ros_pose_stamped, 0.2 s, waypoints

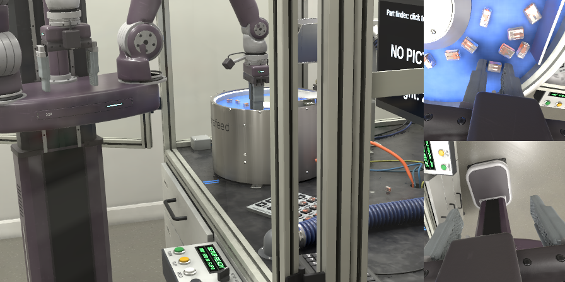R 336 -93 402, 0 0 -100, 0 -100 0, 94. L 106 518 224, 0 0 -100, 97 -25 0, 22. Base. Camera 1789 -535 673, -85 46 -27, 48 88 -4
right_pose: {position: {x: 0.3364, y: -0.0926, z: 0.4023}, orientation: {x: 1.000, y: 0.000, z: 0.000, w: 0.001}}
right_gripper: {position: 0.0940}
left_pose: {position: {x: 0.1061, y: 0.5183, z: 0.2245}, orientation: {x: 0.791, y: 0.612, z: -0.002, w: 0.001}}
left_gripper: {position: 0.0225}
base: {forward: 0.0000, left: 0.0000, turn_left: 0.000}

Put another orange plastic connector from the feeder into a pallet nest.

right_pose: {position: {x: 0.3364, y: -0.0926, z: 0.4023}, orientation: {x: 1.000, y: 0.000, z: 0.000, w: 0.000}}
left_pose: {position: {x: 0.1062, y: 0.5184, z: 0.2211}, orientation: {x: 0.791, y: 0.612, z: -0.001, w: 0.000}}
